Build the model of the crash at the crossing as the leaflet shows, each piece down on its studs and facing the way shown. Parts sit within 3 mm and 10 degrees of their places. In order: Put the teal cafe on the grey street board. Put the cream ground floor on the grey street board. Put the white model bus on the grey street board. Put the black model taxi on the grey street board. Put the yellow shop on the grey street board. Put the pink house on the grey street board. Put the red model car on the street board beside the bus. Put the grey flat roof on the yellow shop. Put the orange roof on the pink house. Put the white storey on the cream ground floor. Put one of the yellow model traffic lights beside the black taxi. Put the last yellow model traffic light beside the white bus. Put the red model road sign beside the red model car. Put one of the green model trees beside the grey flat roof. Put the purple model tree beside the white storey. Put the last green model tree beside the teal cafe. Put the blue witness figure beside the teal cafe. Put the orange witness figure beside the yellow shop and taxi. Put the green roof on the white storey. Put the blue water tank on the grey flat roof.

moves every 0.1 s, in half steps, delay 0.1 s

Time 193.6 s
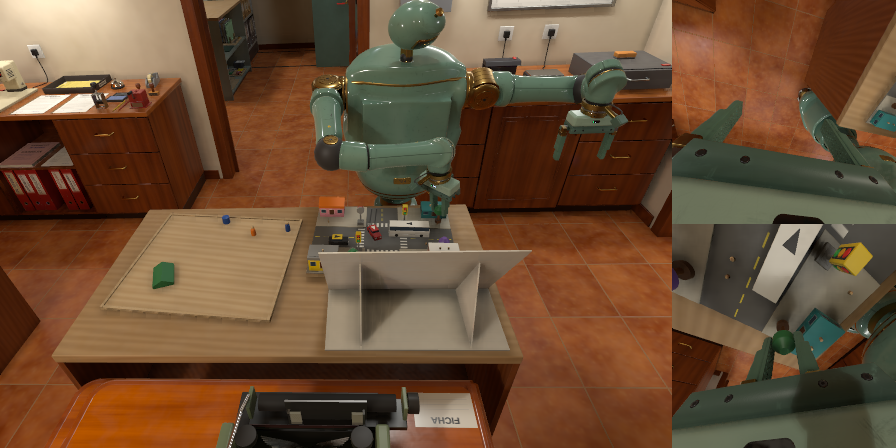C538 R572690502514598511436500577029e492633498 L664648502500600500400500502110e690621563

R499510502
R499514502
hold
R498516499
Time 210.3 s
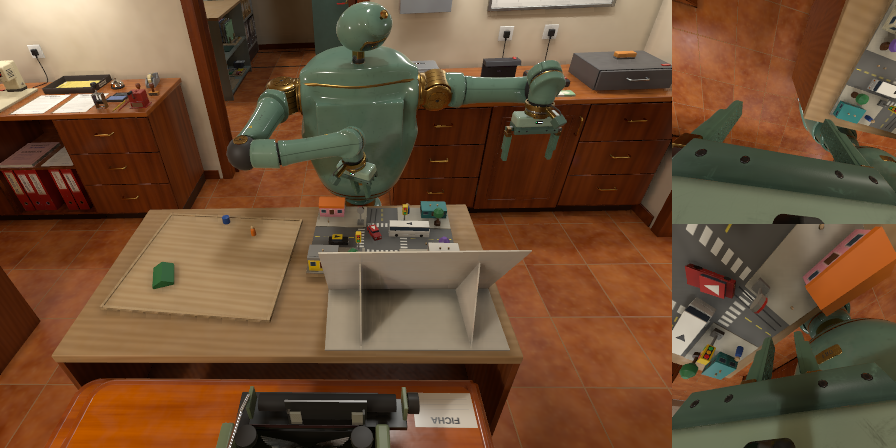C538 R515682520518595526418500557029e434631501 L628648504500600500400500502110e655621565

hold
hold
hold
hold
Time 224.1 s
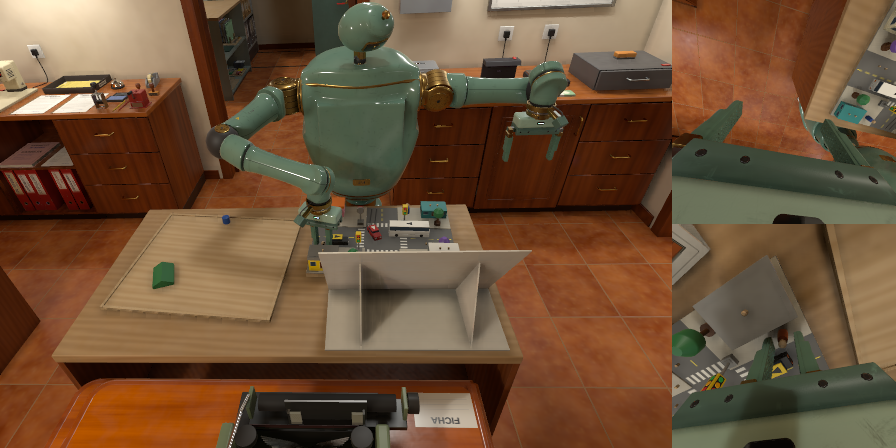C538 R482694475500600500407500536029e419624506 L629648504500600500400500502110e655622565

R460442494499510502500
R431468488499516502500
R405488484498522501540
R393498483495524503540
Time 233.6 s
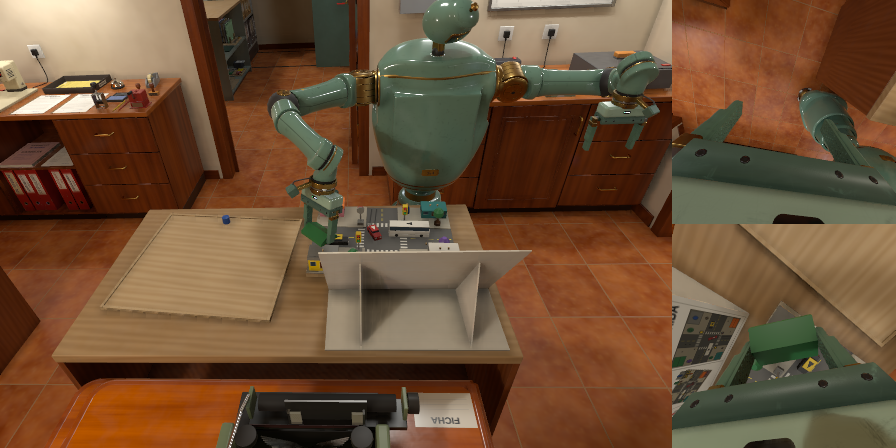C538 R484675463487598488431499572082e459614535 L690648514500600500400500502110e716621575

R608500489500472500500
R609500487498472499500
R611500487498472499500
R608498489501472498500
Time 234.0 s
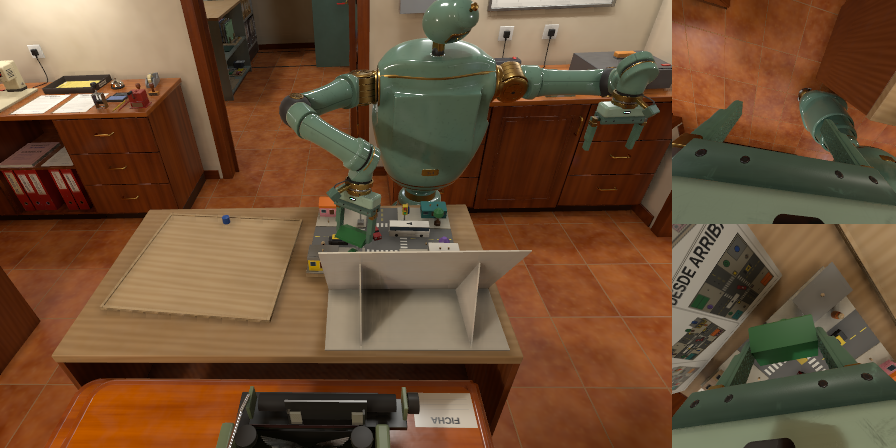C538 R507676460490598486417500556082e468613526 L690648514500600500400500502110e716621575

R608498489501472498500
R611498487500472500500
R611498487500472500500
R609498487498472499500
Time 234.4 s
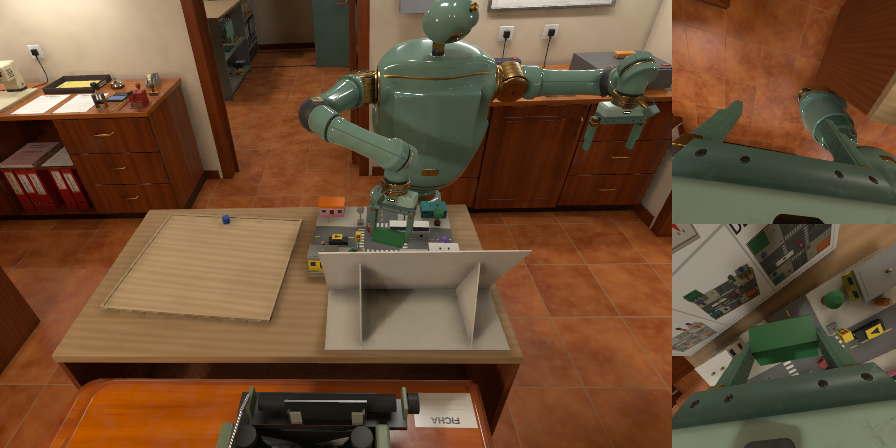C538 R531675456493599485407499538082e482613517 L690648514500600500400500502110e716621575

R608500489498472499500
R606500488498472499500
R600500489501474498500
R579508491501480498500
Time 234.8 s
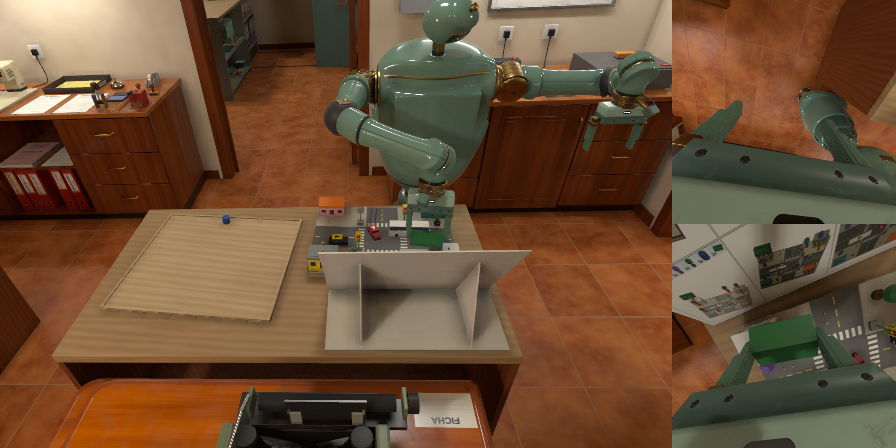C538 R554676453496598483402499518082e500613511 L690648514500600500400500502110e716621575

R551514495498486499500
R523512498
hold
R499500502
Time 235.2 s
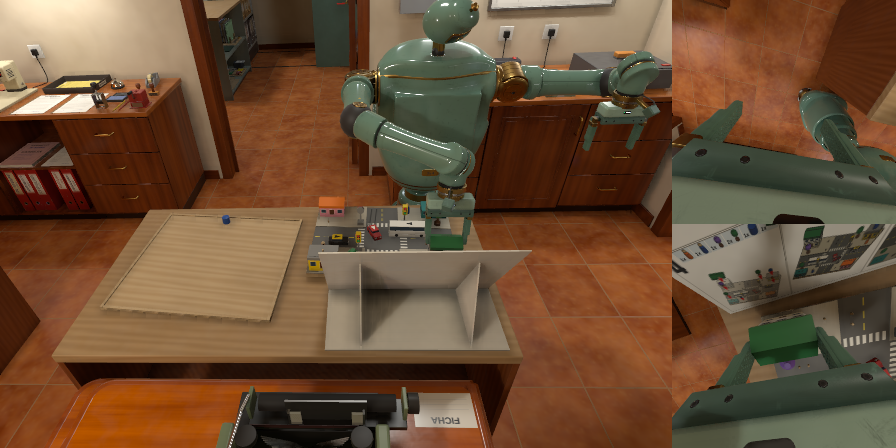C538 R563678452498598482400500510082e510615509 L691648514500600500400500502110e716621575

hold
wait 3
R501506502
R501514502
R501514502
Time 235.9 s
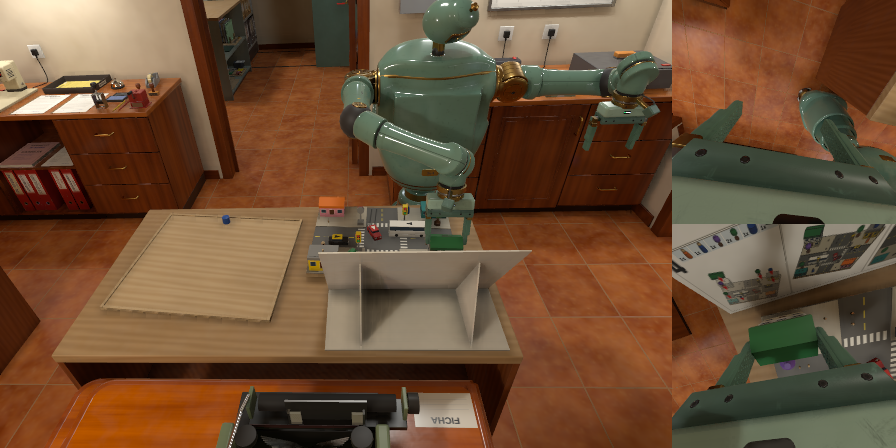C538 R563679452498598482400500510082e510615509 L690648514500600500400500502110e716622575

R499508502
R499506502
R499508502
R500510500
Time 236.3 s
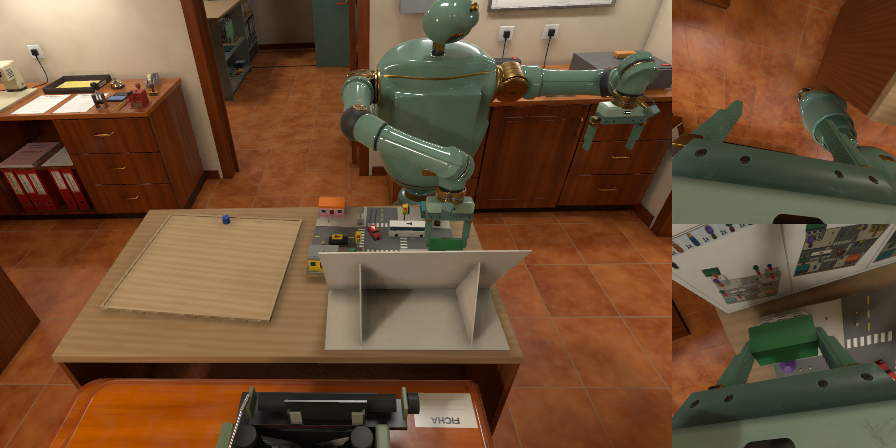C538 R564681453498598482400500510082e510617509 L690648514500600500400500502110e716622575

R500512500
R502514501
hold
R499502502500500500500
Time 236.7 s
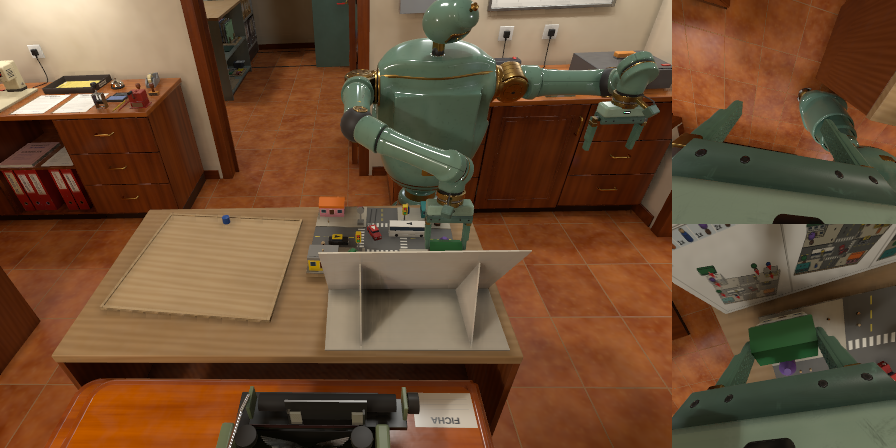C538 R564683452498598483400500510082e511618509 L690648514500600500400500502110e716622575

hold
R500500500
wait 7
R500498500500500500514
R500500500500500500513
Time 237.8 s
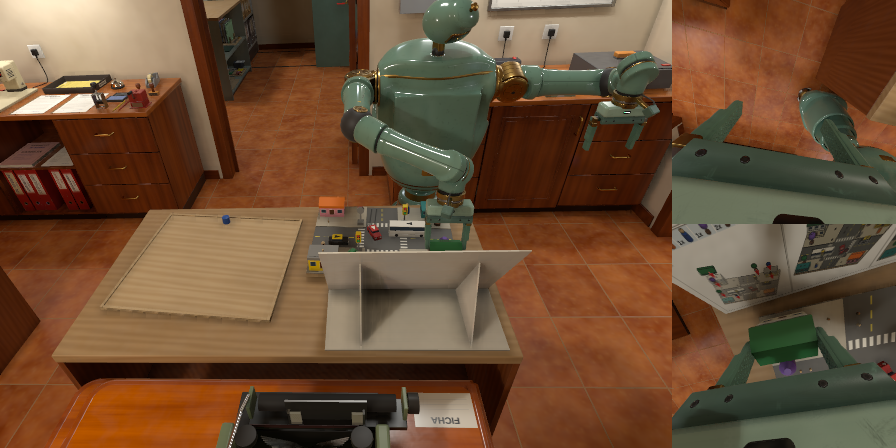C538 R564683452498598483400500510082e511618509 L690648514500600500400500502110e716622575

hold
R499490502
R499476502
R495460503500502500500
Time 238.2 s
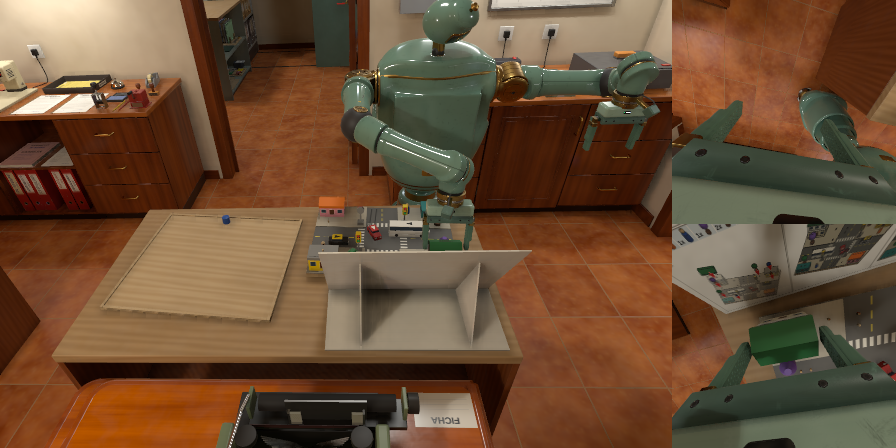C538 R564682452498599483400500510095e511618509 L691648514500600500400500502110e716622575

R488446507500506500500
R463454515500518500500
R431472526500532500500
R408488534500542500500
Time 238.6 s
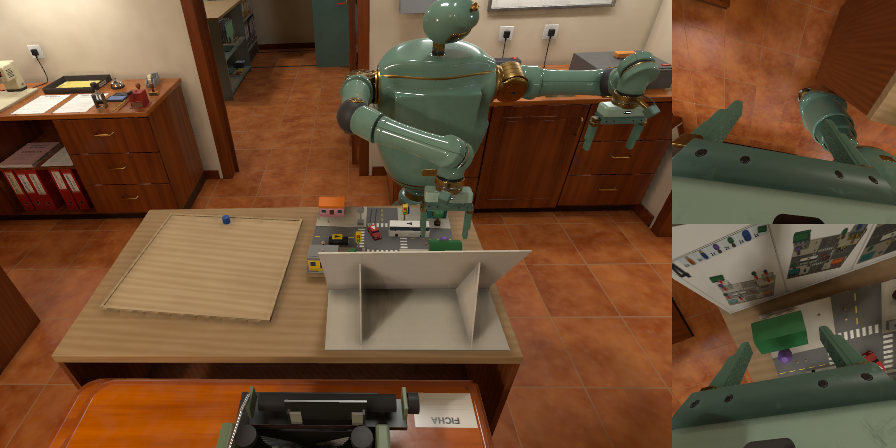C538 R560673454497598483401500516095e507612510 L691648514500600500400500502110e716622575

R396496541500548500460
R391500544500552500460
R391500544502552501460
R391500544502552501481
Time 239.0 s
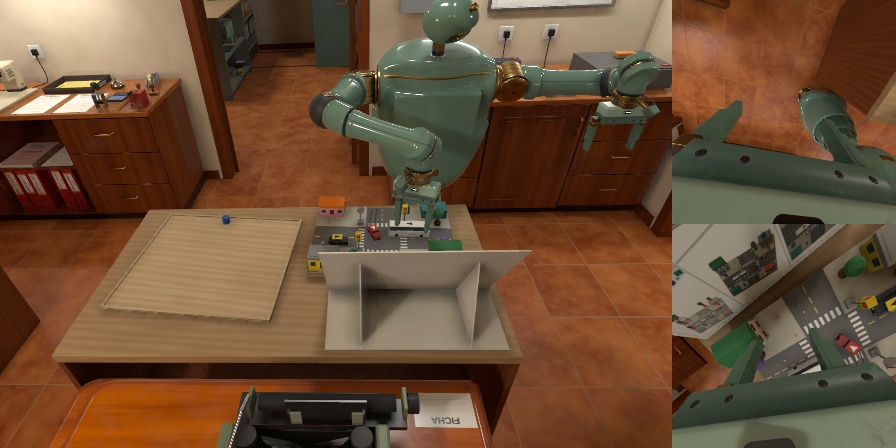C538 R539672462492598484412501548055e487609515 L690648514500600500400500502110e716622575

R391500544502552501500e420506545
R391500544502552501500
R391500544502552501500
R391500544499552502500
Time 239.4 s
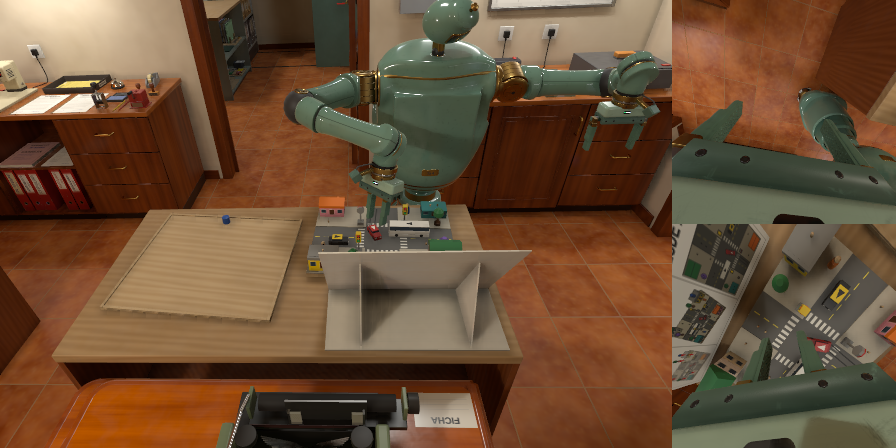C538 R517672472487599489436500577036e470610525 L690648514500600500400500502110e716622575

R391500544499552502500
R391500544502552501500
R391500544502552501500
R393500545502552501500
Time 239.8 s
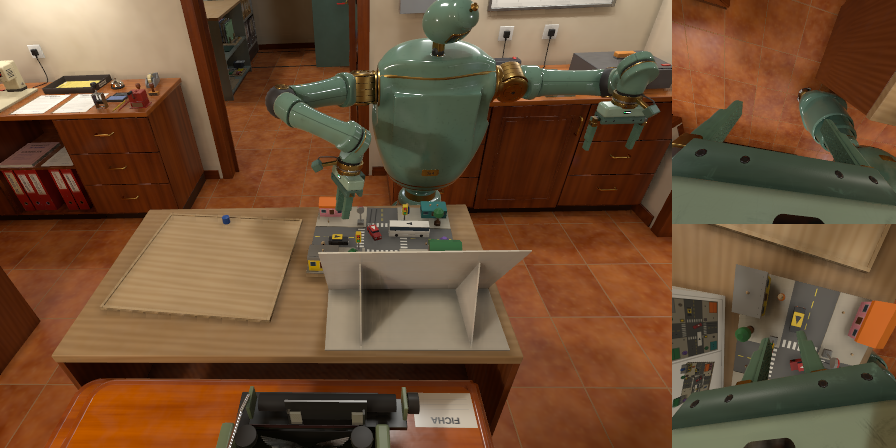C538 R494672481484599494469500595036e456611539 L690648514500600500400500502110e716622575

R393500545500552500500
R391500544499552502500
R391500546501552502500
R393500545502552501500
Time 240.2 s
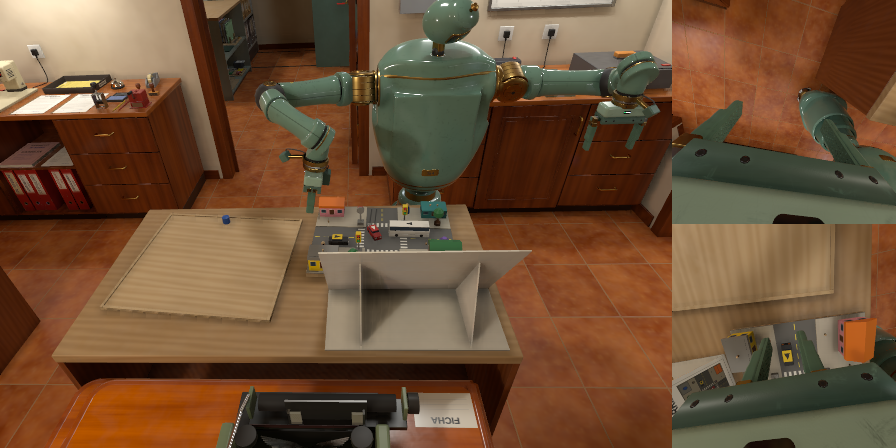C538 R472672491483599501507500600036e447613554 L690648514500600500400500502110e716622575

R393500545500552500500
R393498545499552502500
R393498545501552502500
R396500543502552501500
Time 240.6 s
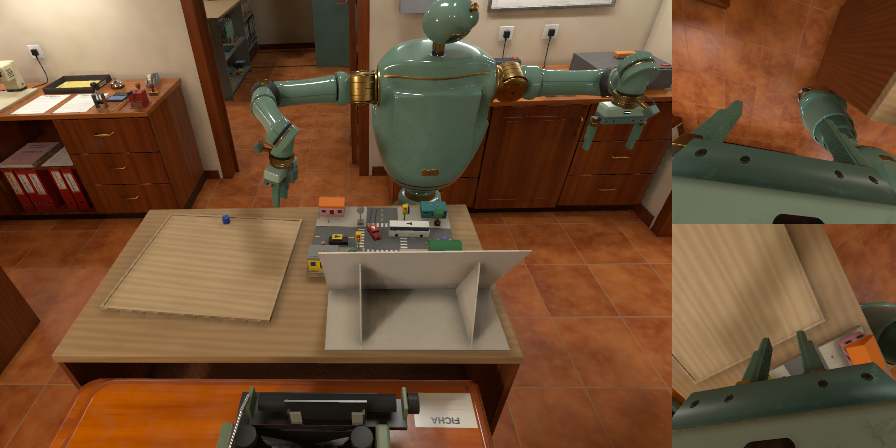C538 R449672501485599507543500590036e442616567 L690648514500600500400500502110e716622575

R396500543500552500500
R396500543499552502500
R393502545501552502500
R396514543501550502500
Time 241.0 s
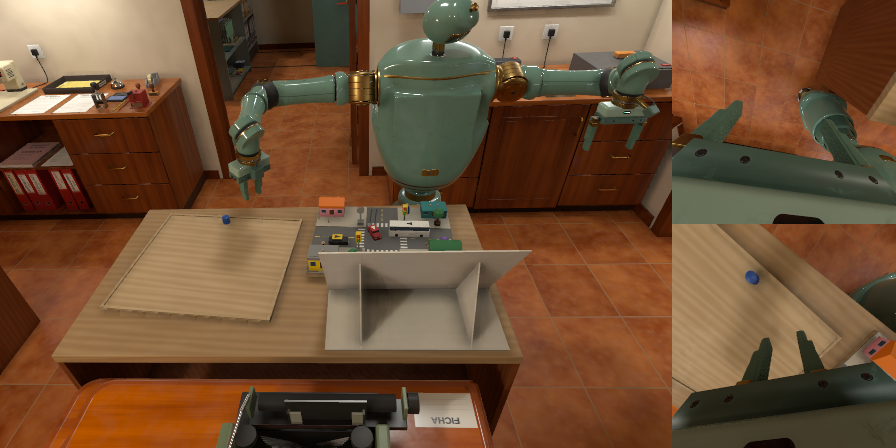C538 R427672510489599513574500567036e440618575 L690648514500600500400500502110e716622575

R401528540499548502500
R417550534499542502500
R435572527500532500500
R459578516499518502500
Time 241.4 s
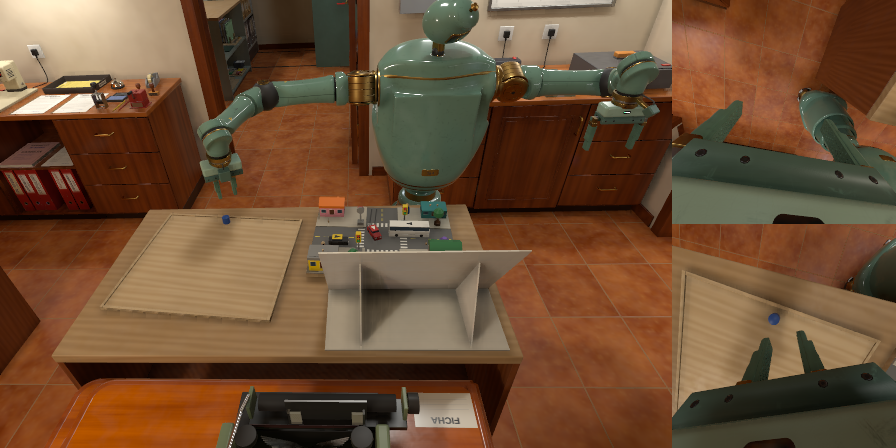C538 R407678519494599516593499538036e440620576 L690648514500600500400500502110e716622575

R482566506499508502500
R496544501
R500520500
hold
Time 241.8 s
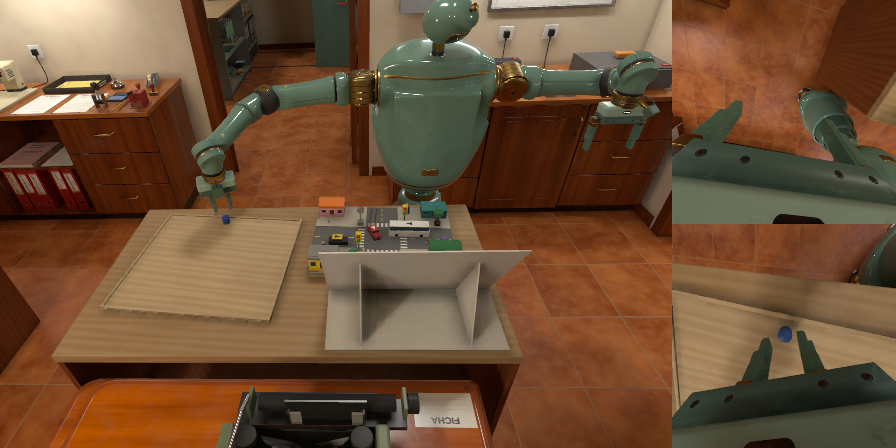C538 R402691521495598517596500529036e440622573 L690648514500600500400500502110e716622575

hold
hold
hold
hold
R499510502
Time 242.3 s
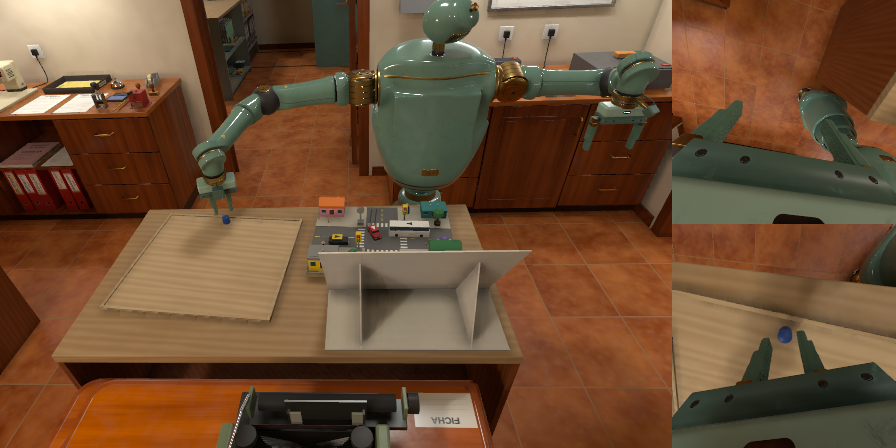C538 R402692521495598517596500529036e440622573 L690648514500600500400500502110e716622575

R501524502
R502538501
R500544500
R500536500
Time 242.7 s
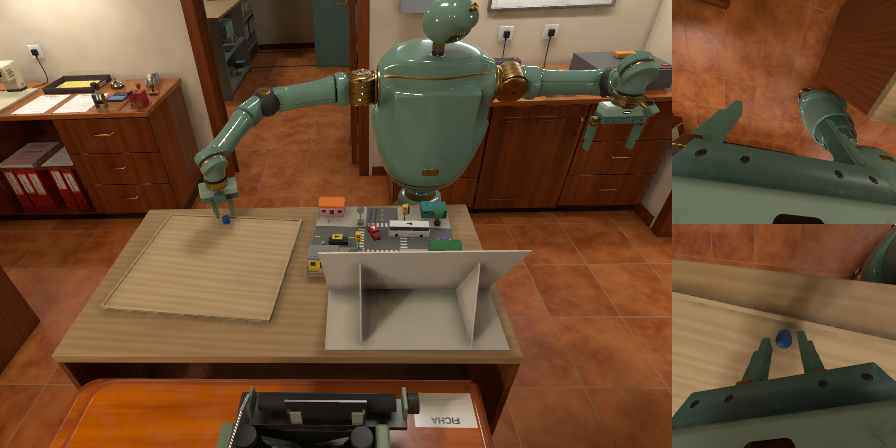C538 R402698521495598517596500529036e441623572 L690648514500600500400500502110e716622575

R499522502
hold
hold
R500500500
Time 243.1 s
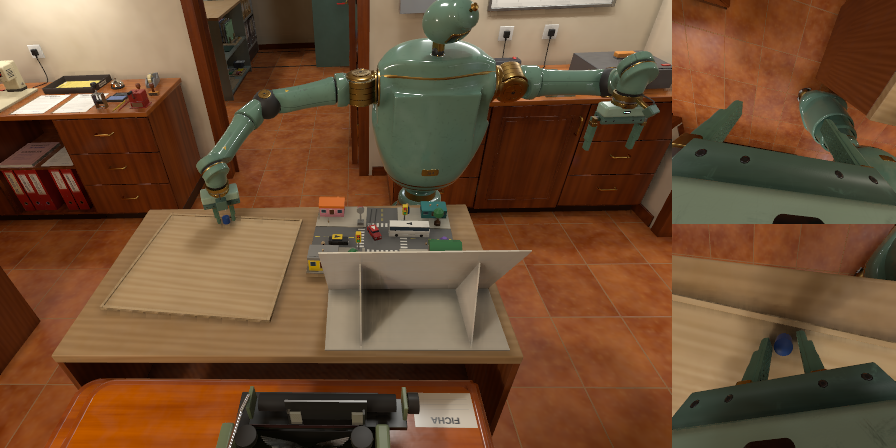C538 R402702521495598517596500529036e441624570 L690648514500600500400500502110e716622575

R500500500500500500478
hold
hold
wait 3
R500484500
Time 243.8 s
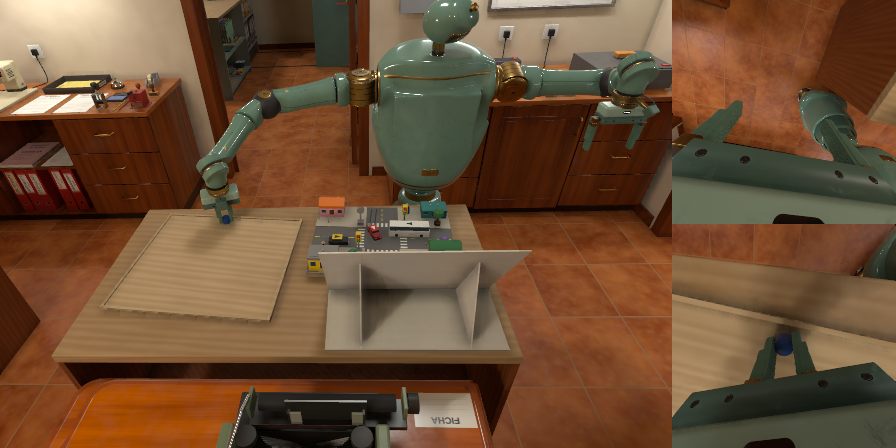C538 R402702521495598517596500529023e441624570 L690648514500600500400500502110e716622575

R502466501
R507438496500504500500
R518420488500508500500
R540422473500516500500
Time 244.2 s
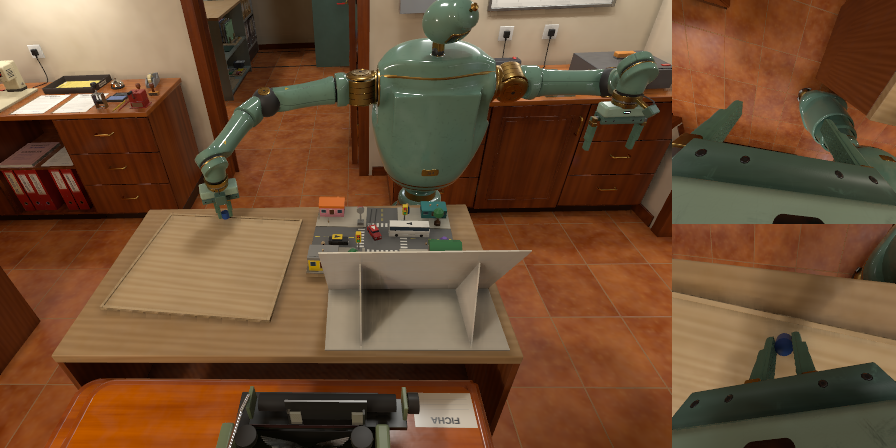C538 R403695521495599516596500528023e440623572 L690648514500600500400500502110e716622575

R562434458502526501500e502478486
R581454444502534501500
R588472438501536498500
R591490437501536498500
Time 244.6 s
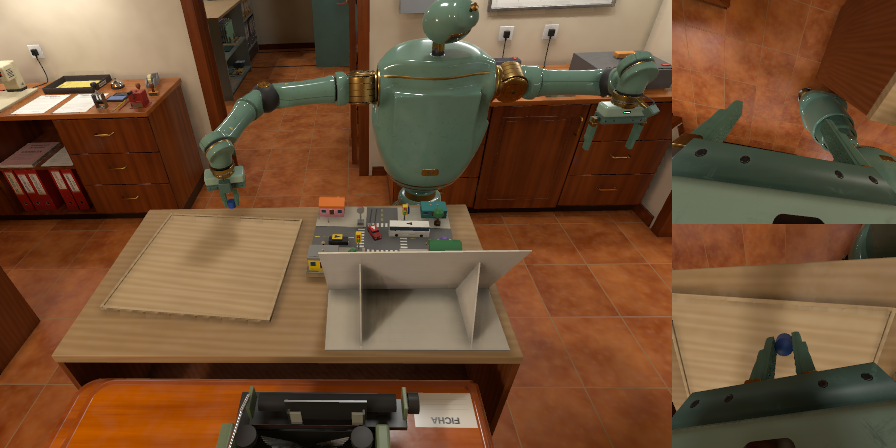C538 R415681512497599517599501511023e441619570 L690648514500600500400500502110e716622575

R593496435501538498500
R593500435500538500500
R593500435498538499500
R591498437498538499500
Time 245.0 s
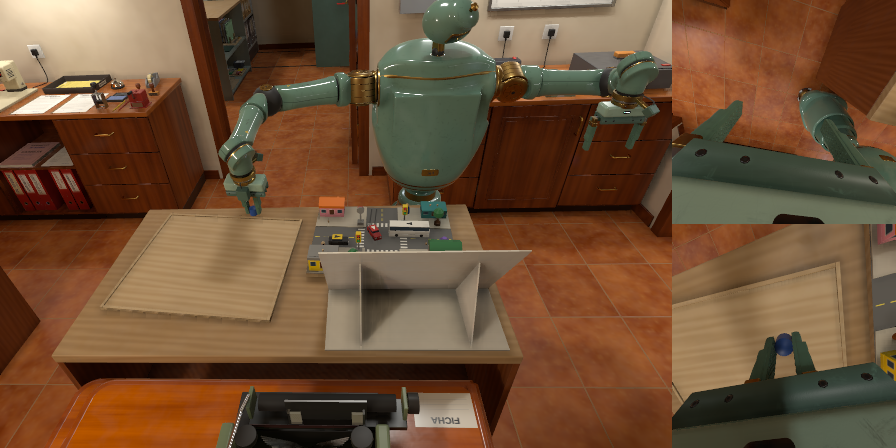C538 R434680498502598518599501483023e444618559 L690648514500600500400500502110e716622575

R591498437499538498500
R591500437499536498500
R591500435500536500500
R591500435500538500500
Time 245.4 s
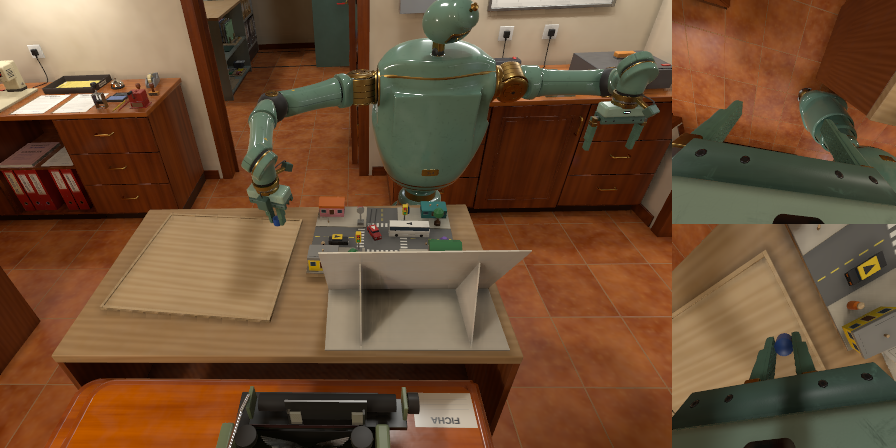C538 R453680484508598516590500457023e450619547 L690648514500600500400500502110e716622575

R591498437498538499500
R588498438498536499500
R586500440498536499500
R566508453500528500500
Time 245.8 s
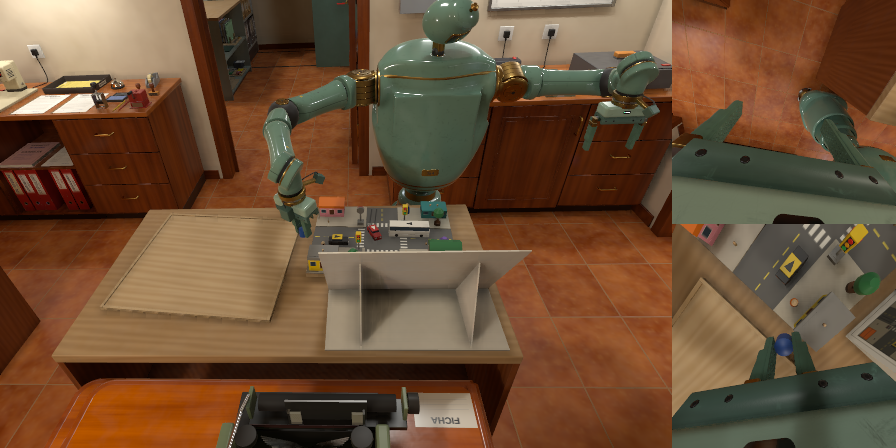C538 R473680470511598513575500434023e460620534 L690648514500600500400500502110e716622575

R543512468498518499500
R522508485498510499500
R507502496
R500500500
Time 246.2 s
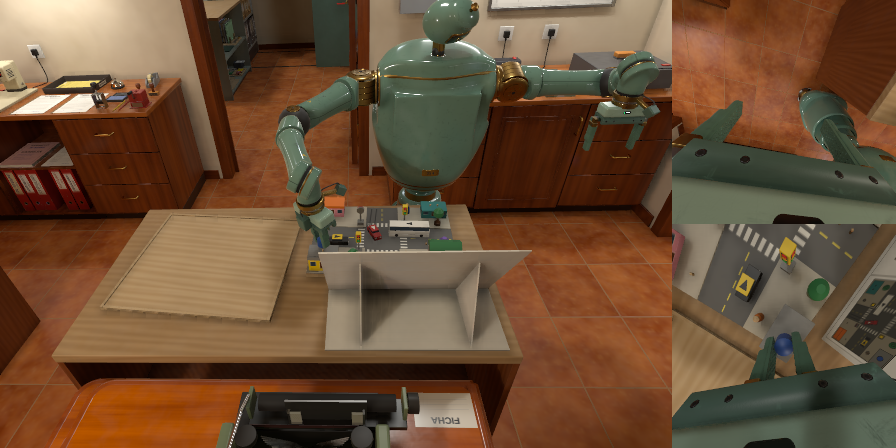C538 R483682462513598511564500423023e467623527 L690648514500600500400500502110e716622575

hold
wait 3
R499508502
R499516502
R499516502
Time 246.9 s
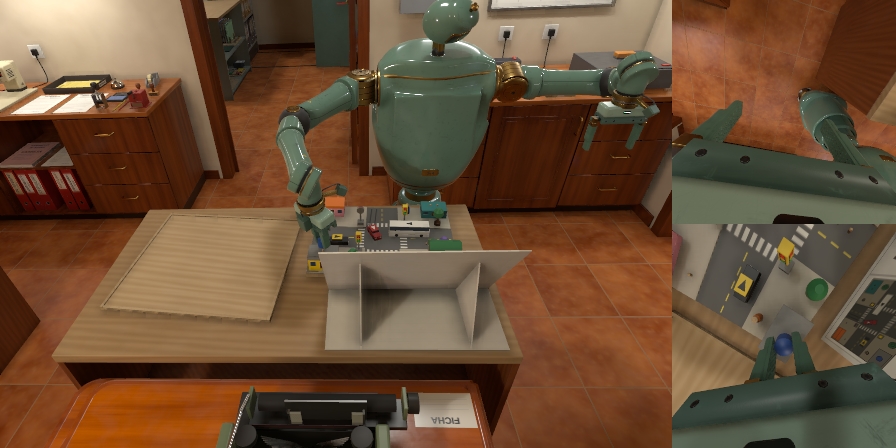C538 R483683462513599511564500423023e467623527 L690648514500600500400500502110e716622575

R500510500
R500508500
R500508500
R499510502
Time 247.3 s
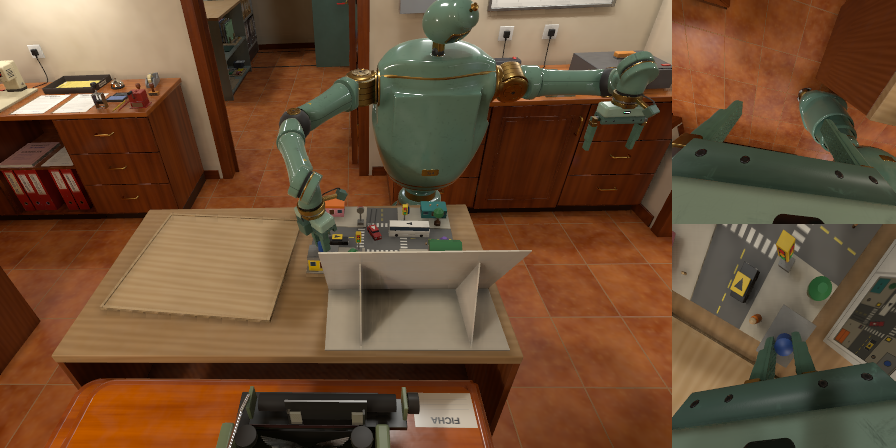C538 R483686462513598511564500423023e467625527 L690648514500600500400500502110e716622575

R499510502
R500506500
hold
hold
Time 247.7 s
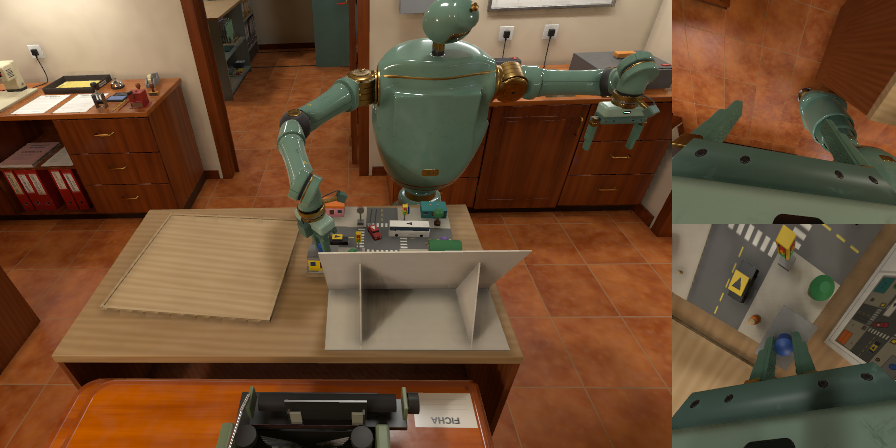C538 R483687462513598511564500423023e467625527 L690648514500600500400500502110e716622575

R500502500500500500515
R500502500500500500513
hold
hold
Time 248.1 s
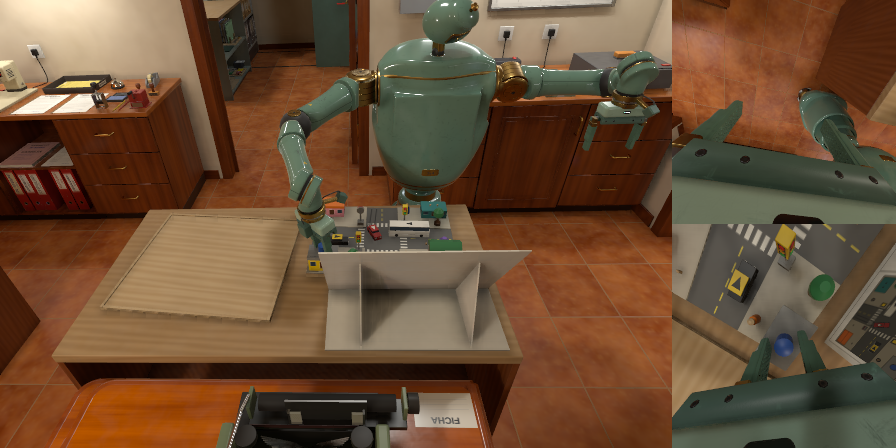C538 R483688462513598511564500423037e467626527 L690648514500600500400500502110e716622575

R499496502
R499486502
R501468504
R504442517
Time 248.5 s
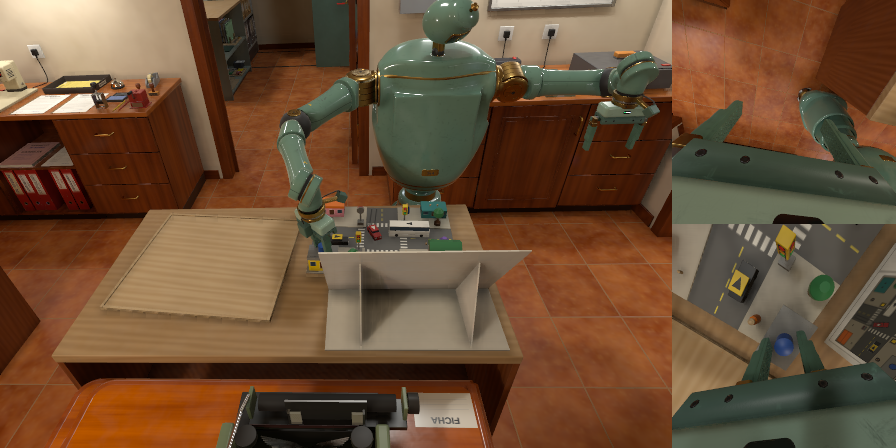C538 R483687462513598511564500423036e467625527 L690648514500600500400500502110e716622575

R507424535
R514420557
R520426575500500500540
R522434584500500500540
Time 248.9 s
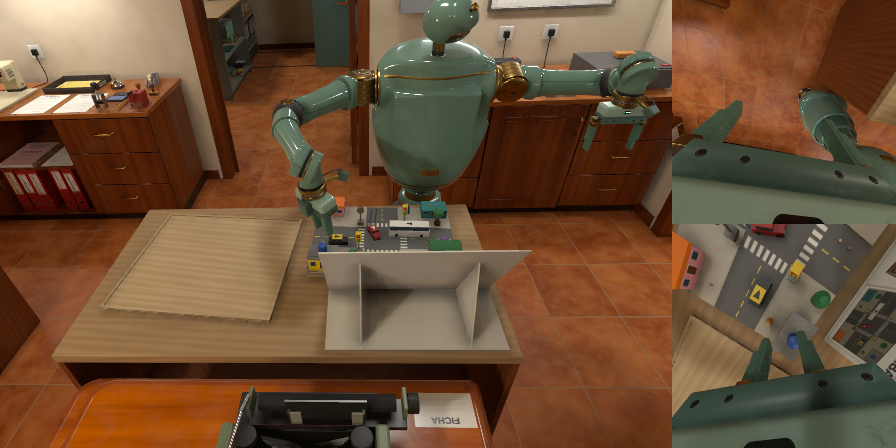C538 R485673469513599511564500423036e461618533 L690648514500600500400500502110e716622575

R522442584502500501540
R517454569502500499535
R512468549
R507482529
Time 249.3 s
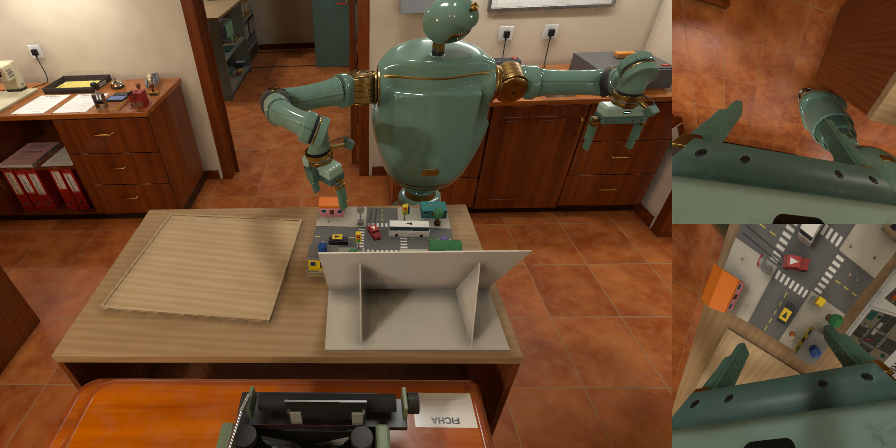C538 R490660485513599510564499423110e452614544 L690648515500600500400500502110e716622575

hold
hold
hold
hold
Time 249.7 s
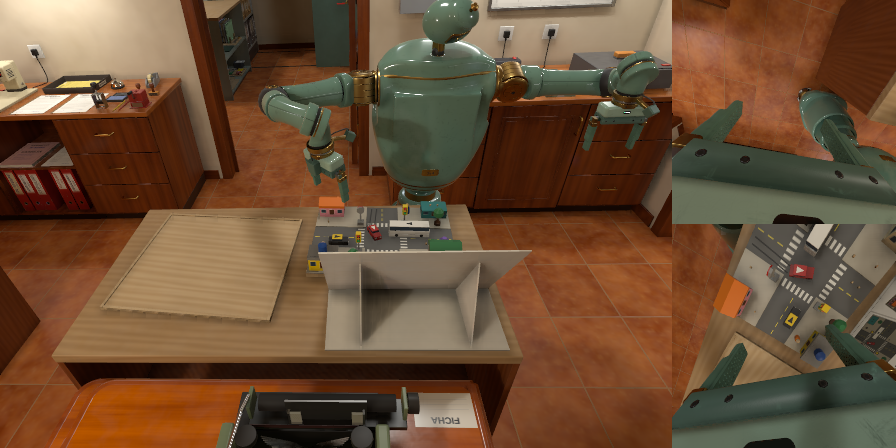C538 R491658488513599511564500423110e451614546 L690648514500600500400500502110e716622575

hold
hold
hold
hold
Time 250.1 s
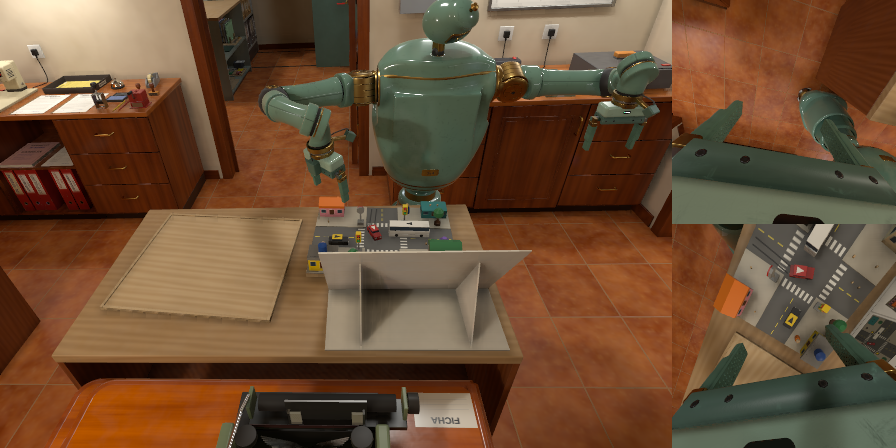C538 R491658488514598511564500423110e451614546 L690648514500600500400500502110e716622575

hold
hold
hold
hold
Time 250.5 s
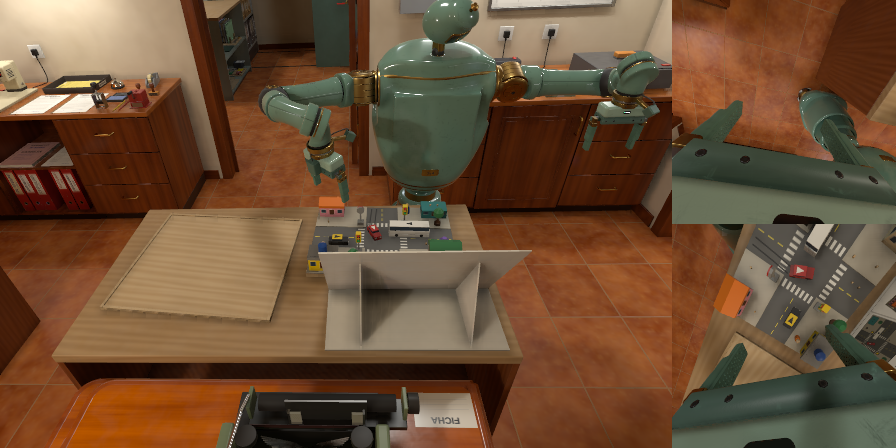C538 R491658488514598511564500423110e451614546 L690648514500600500400500502110e716622575

done
